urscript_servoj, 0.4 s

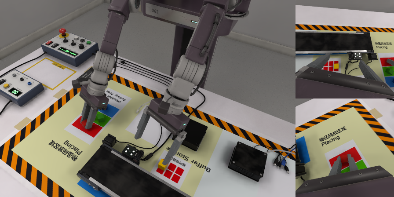R joints -11 90 40 153 -27 48, 673 -120 770, 46 -12 -88, -26 -97 0, 24. L joints 3 71 55 18 28 148, 685 185 875, 46 -12 -88, -25 -97 1, 110. Torso joints 702. Camera 992 347 1456, -59 -35 -73, -52 85 1
servoj([-0.1981, 1.5685, 0.6918, 2.6678, -0.4776, 0.8361]) # right
rq_move(200) # right
servoj([0.0574, 1.2462, 0.9542, 0.3206, 0.4897, 2.5841]) # left
rq_move(0) # left
set_torso([0.702])

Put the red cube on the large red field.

servoj([-0.1989, 1.5827, 0.6643, 2.6827, -0.4925, 0.8209]) # right
rq_move(149) # right
servoj([0.0575, 1.2472, 0.9524, 0.3200, 0.4909, 2.5847]) # left
